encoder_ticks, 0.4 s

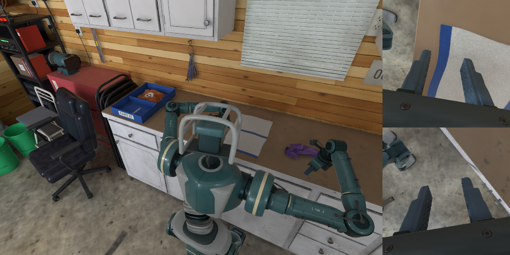R joints 59 87 -39 111 106 -100 -35, 366 -393 133, 8 22 -97, 89 -46 -3, 40. L joints 106 33 -98 97 104 -88 -25, 466 117 101, 0 -2 -100, 100 3 0, 40. Torso joints 360. Base. Camera -495 -241 984, 66 41 -63, 49 -87 -5
2722,3036,1604,3311,3252,915,1644,40,3258,2419,930,3148,3232,1045,1762,40,360,0,0,2048

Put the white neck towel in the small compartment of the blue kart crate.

3019,2964,1314,3323,3253,893,1646,40,3269,2418,921,3147,3241,1049,1760,40,357,0,0,2048
